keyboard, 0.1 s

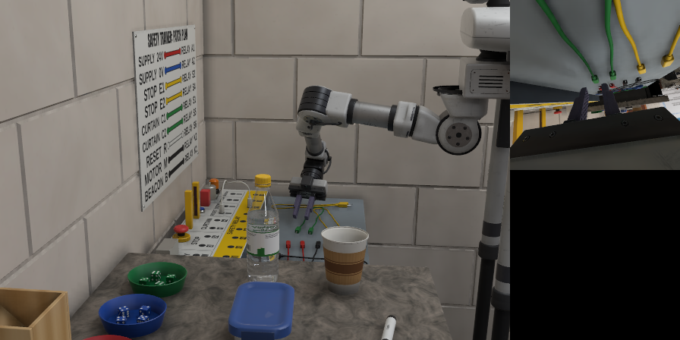R 136 599 1802, -27 62 -74, 95 3 -32, 25. Base. Camera 641, 0 25 97, 100 0 0

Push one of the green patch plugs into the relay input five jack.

> a1 f2 s4
